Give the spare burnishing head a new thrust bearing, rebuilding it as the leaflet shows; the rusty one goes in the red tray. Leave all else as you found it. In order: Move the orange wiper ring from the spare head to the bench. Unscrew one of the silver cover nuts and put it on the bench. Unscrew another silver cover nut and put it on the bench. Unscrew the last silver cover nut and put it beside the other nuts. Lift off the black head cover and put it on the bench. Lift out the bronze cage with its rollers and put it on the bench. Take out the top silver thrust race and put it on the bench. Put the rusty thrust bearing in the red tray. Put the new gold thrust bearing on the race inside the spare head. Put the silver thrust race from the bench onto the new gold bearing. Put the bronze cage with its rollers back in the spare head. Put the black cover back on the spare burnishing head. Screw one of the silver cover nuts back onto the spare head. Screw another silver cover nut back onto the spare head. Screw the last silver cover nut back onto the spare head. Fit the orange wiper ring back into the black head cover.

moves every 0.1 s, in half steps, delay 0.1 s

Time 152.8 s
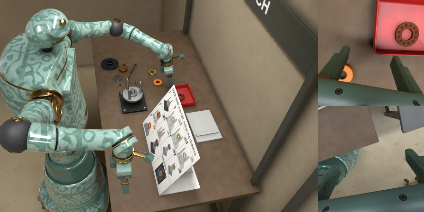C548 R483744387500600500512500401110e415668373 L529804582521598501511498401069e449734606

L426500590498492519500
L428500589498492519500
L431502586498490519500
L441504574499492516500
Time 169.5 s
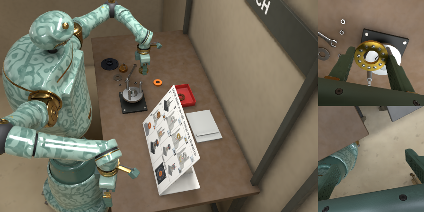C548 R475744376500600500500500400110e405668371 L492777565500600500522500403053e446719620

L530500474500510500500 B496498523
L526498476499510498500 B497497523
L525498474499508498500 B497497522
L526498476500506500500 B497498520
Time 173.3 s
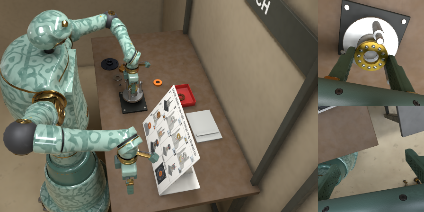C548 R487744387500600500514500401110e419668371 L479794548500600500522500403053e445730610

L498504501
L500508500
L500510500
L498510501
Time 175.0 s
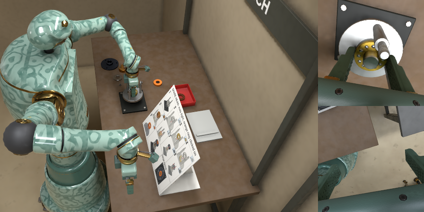C548 R487744387500600500514500401110e419668371 L479801548500600500522500403053e444734610

hold
hold
hold
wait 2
L498486501
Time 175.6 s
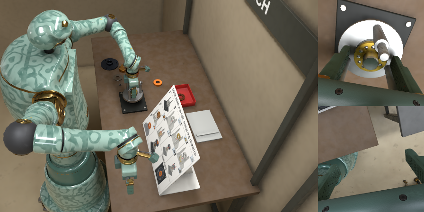C548 R487744387500600500514500401110e419668371 L479802548500600500522500403069e444734610

L498472501
L500448500
L500426500
L500412500
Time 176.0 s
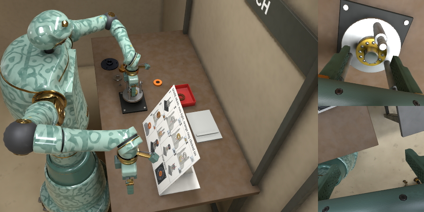C548 R487744387500600500514500401110e419668371 L479794548500600500522500402069e445728611

L498412501
L491432513
L483454529
L471476554e448490539
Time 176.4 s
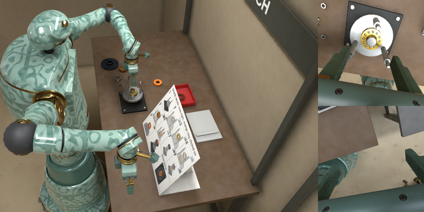C548 R487744387500600500514500401110e419668371 L478778550500600500522500403069e442718614

L459490574e426502548
L451500587
L450506589
L453524586
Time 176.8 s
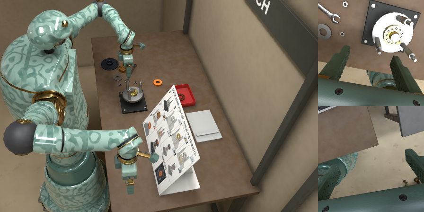C548 R487744387500600500514500401110e419668371 L469776566500600500522500403069e423719625

L456544582
L460562573
L464572567
L467576563
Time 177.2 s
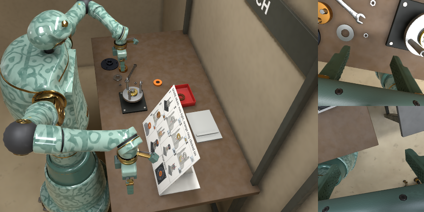C548 R487744387500600500514500401110e419668371 L460786582500600500522500402069e404721630

L468576561
L470572553
L476566541
L487550522
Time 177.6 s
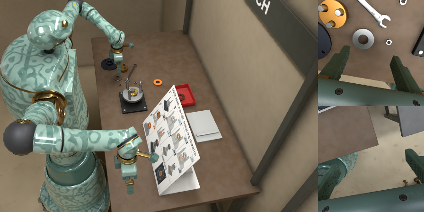C548 R487744387500600500514500401110e419668371 L453802595500600500522500402069e396722630

L495532509
L498516501
hold
hold
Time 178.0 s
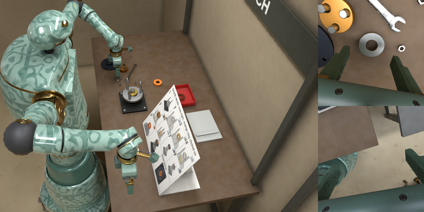C548 R487744387500600500514500401110e419668371 L452809597500600500522500402069e396723630

hold
L502510499
L502524499
L500538500
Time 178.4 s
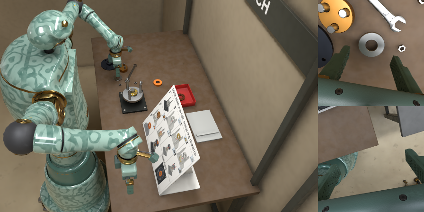C548 R487744387500600500514500401110e419668371 L452810597500600501522501402069e398724630

L500546500
L500542500
L500530500
L500516500
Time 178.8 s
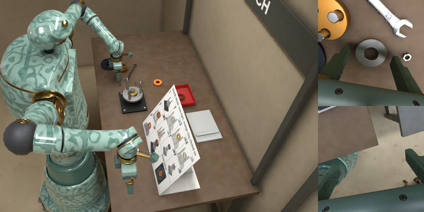C548 R487744387500600500514500401110e419668371 L452819597500600500522501402069e401727630

hold
hold
L499498498500500500460
L500498500500500500460
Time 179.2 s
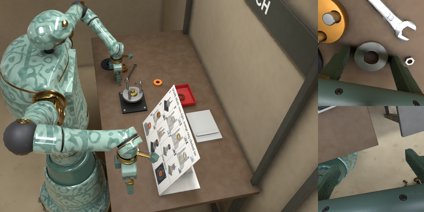C548 R487744387500600500514500401110e419668371 L452821597500600500522500402068e401727629

L500498500500500500460
L498498501500500500490
L500498500499500498490
L500500500499500498490
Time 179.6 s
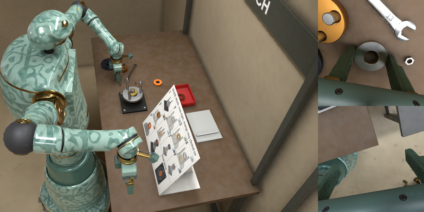C548 R487744387500600500514500401110e419668371 L452821597500600500522500402053e401727630

L500500500500500500500
hold
hold
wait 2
L500486500
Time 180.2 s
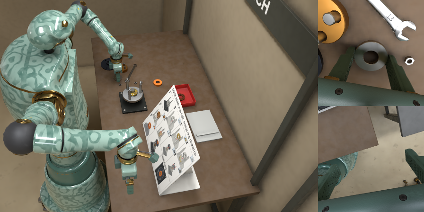C548 R487744387500600500514500401110e419668371 L452821597500600500522500402053e401727629

L499468498
L502440495
L505418488
L514408471
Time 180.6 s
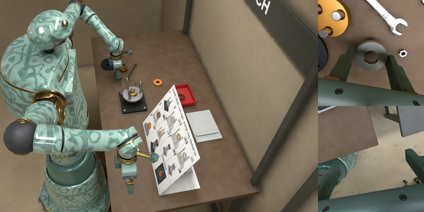C548 R487744387500600500514500401110e419668371 L453809595501600500522500402053e397723630

L525408452
L533410441
L534412438e557490494
L535414436
